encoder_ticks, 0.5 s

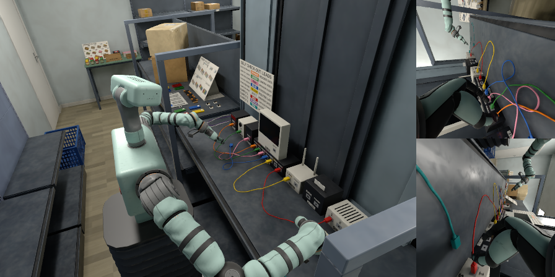R joints 25 66 -20 83 132 -65 -101, 523 -372 71, 70 9 -71, -13 99 0, 17, tips 12 18 105, 13 60 105, 5 36 62. L joints 15 72 -19 130 69 -53 -22, 436 259 115, 67 18 -72, -25 97 1, 14, tips 13 -20 104, 13 -58 105, 5 -36 62. Torso joints 387. Base. Camera -6 -838 882, 27 80 -53, 93 -36 -7
2331,2797,1816,2994,3551,1309,901,17,12,18,105,13,60,105,5,36,62,2218,2867,1835,3531,2837,1448,1797,14,13,-20,104,13,-58,105,5,-36,62,387,0,0,2048

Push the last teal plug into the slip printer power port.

2336,2741,1808,2926,3534,1302,847,17,13,18,105,13,60,105,5,36,62,2219,2867,1835,3531,2837,1448,1797,14,12,-20,104,13,-58,105,5,-37,62,387,0,0,2048
